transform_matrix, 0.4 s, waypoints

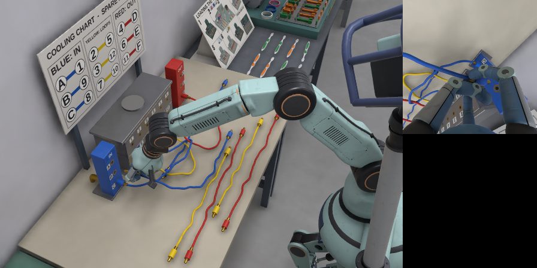R 607 262 1000, 39 6 -92, 91 12 39, 16, tips 0 28 101, 10 0 131, -10 0 131. Base. Camera 89 896 2014, 30 -63 -72, -91 -42 -1
matrix: -0.135 0.912 0.386 0.607 0.991 0.122 0.056 0.262 0.004 0.390 -0.921 1.000; gripper: 0.016; thumb: 0.000 0.028 0.101; index: 0.010 0.000 0.131; middle: -0.010 0.000 0.131
base: 0.000 0.000 0.000

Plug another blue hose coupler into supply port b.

matrix: 0.000 0.935 0.356 0.634 1.000 0.000 -0.001 0.257 -0.001 0.356 -0.935 0.954; gripper: 0.002; index: -0.004 -0.001 0.123; middle: 0.003 -0.001 0.123
